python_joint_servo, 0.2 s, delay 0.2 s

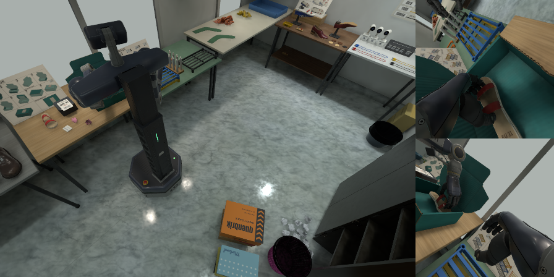R joints 42 10 9 108 62 -90 -60, 441 -333 949, 45 21 -87, 78 37 50, 50, tips 15 14 124, 21 80 125, 4 79 125, -13 80 121, -27 82 109. L joints -20 49 -5 53 25 -85 -73, 562 -52 854, 18 19 -96, 8 98 21, 66, tips 15 -10 124, 21 -91 125, 4 -90 126, -12 -87 122, -28 -88 109. Torso joints 596. Base. Camera -930 407 1976, 36 -47 -80, -75 -66 5
right.servo_j([0.739, 0.170, 0.158, 1.882, 1.085, -1.574, -1.051])
right.gripper.move(0.050)
right.move_thumb(0.015, 0.014, 0.124)
right.move_index(0.021, 0.080, 0.125)
right.move_middle(0.004, 0.079, 0.125)
right.move_ring(-0.013, 0.080, 0.121)
right.move_little(-0.027, 0.082, 0.109)
left.servo_j([-0.347, 0.850, -0.094, 0.920, 0.437, -1.478, -1.281])
left.gripper.move(0.066)
left.move_thumb(0.015, -0.010, 0.124)
left.move_index(0.021, -0.091, 0.125)
left.move_middle(0.004, -0.090, 0.126)
left.move_ring(-0.012, -0.087, 0.122)
left.move_little(-0.028, -0.088, 0.109)
torso.move(0.596)
base.move(0.000, 0.000, 0.000)

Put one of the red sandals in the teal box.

right.move_index(0.020, 0.079, 0.125)
right.move_little(-0.028, 0.082, 0.109)
left.servo_j([-0.345, 0.817, -0.097, 0.886, 0.433, -1.408, -1.306])
left.gripper.move(0.051)
left.move_thumb(0.016, -0.025, 0.123)
left.move_index(0.021, -0.082, 0.126)
left.move_middle(0.004, -0.085, 0.125)
left.move_ring(-0.012, -0.086, 0.122)
left.move_little(-0.027, -0.087, 0.109)
